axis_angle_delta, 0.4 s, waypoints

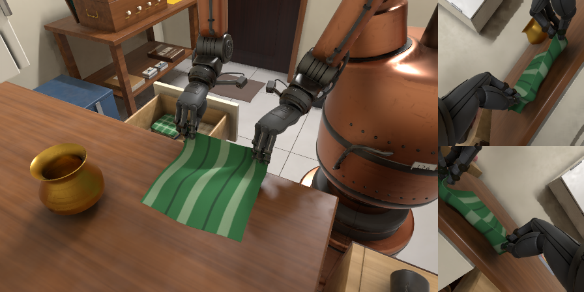R 359 -422 915, 42 4 -91, 90 8 42, 0, tips 14 33 104, 18 40 105, 3 40 106, -11 38 102. L 356 -264 915, 40 -10 -91, -88 23 -41, 0, tips 11 -36 104, 18 -41 105, 4 -40 106, -11 -39 102. Camera 763 -144 1319, -66 -34 -67, -45 89 -1

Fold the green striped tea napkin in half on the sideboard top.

right position: 1.3 0.0 2.2; rotation: -0.10 0.99 -0.01 9.3; gripper: 0.0; thumb: 0.5 3.8 -2.4; index: -0.2 -2.2 -1.3; middle: 0.3 -1.4 -0.9; ring: 0.0 0.1 0.0
left position: 1.3 -0.2 2.2; rotation: 0.25 0.97 0.01 9.5; thumb: 0.8 -3.8 -2.6; index: -0.5 2.5 -1.5; middle: 0.1 1.3 -0.8; ring: 0.0 -0.1 0.0
